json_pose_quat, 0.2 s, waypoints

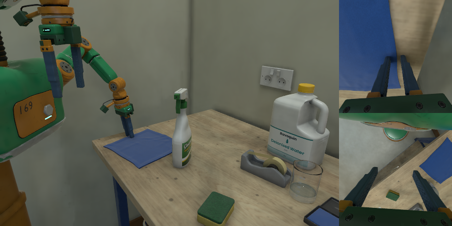R 228 8 331, 0 0 -100, 0 100 0, 80. L 197 413 14, 13 6 -99, -82 57 -7, 22. Camera 572 -469 462, -20 92 -35, 98 21 -2
{"right": {"position": [0.228, 0.008, 0.331], "rotation": [0.001, 0.000, -1.000, -0.001], "gripper": 0.080}, "left": {"position": [0.197, 0.413, 0.014], "rotation": [0.071, -0.463, 0.883, -0.001], "gripper": 0.022}}

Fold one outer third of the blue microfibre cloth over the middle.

{"left": {"position": [0.196, 0.412, 0.012], "rotation": [0.069, -0.461, 0.885, 0.000], "gripper": 0.000}}
